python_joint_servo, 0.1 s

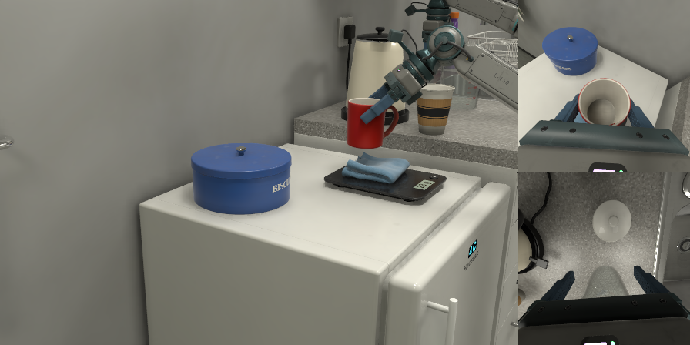R joints 53 0 59 0 -111 0, 755 -240 186, 0 0 -100, 0 -100 0, 110. L joints 19 5 99 -17 -75 28, 691 350 151, 65 36 -67, 49 -87 1, 78. Torso joints 869. Camera 160 1497 425, 55 -78 -31, -82 -58 -1
right.servo_j([0.918, 0.000, 1.022, -0.001, -1.939, 0.000])
right.gripper.move(0.110)
left.servo_j([0.339, 0.093, 1.724, -0.295, -1.310, 0.487])
left.gripper.move(0.078)
torso.move(0.869)

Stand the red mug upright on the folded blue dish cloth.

right.servo_j([0.919, 0.000, 1.020, -0.001, -1.937, 0.000])
left.servo_j([0.253, 0.100, 1.790, -0.296, -1.297, 0.503])
left.gripper.move(0.068)
